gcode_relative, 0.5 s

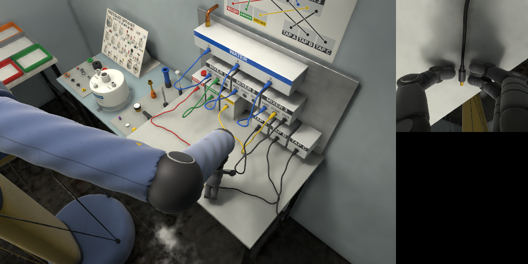R 606 -534 809, -8 9 -99, -74 -67 0, 24, tips 0 -24 158, 15 23 160, -15 23 161. Base. Camera 255 -969 1961, 35 49 -80, 76 -64 -6

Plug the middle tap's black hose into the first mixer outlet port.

G91 G1 X1.1 Y-0.1 Z-6.3 A0.1 B-0.3 C0.0 S24.5
